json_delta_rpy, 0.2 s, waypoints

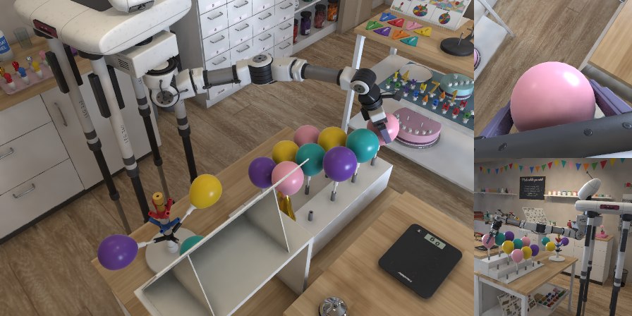R 939 369 1065, 38 26 -89, 60 -80 1, 106. Base. Camera 1250 -767 2004, -47 54 -70, 78 63 -5

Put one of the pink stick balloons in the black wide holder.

{"arm": {"position": {"x": 0.3, "y": 0.9, "z": 26.0}, "grip": 0.91}, "base": {"forward": 0.0, "left": 0.1, "turn_left": 0.0}}
